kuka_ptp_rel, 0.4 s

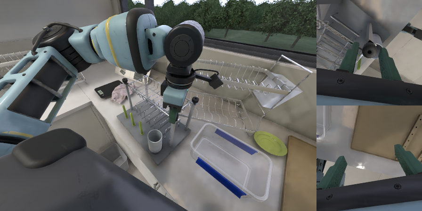R joints 119 79 -68 123 107 -112 37, 354 -381 1107, 0 0 -100, 20 -98 0, 90. L joints 132 30 -88 113 109 -94 -3, 406 94 1090, 0 0 -100, -100 -7 0, 38. Torso joints 436. Base. Head 26 43. Camera 172 37 1352, 65 33 -68, 45 -90 0

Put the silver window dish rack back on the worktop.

R: PTP_REL {A1 -0.11, A2 0.03, A3 -0.08, A4 0.06, A5 -0.06, A6 0.10, A7 -0.01}
L: PTP_REL {A1 4.58, A2 0.24, A3 4.09, A4 -1.48, A5 6.17, A6 -4.70, A7 0.35}
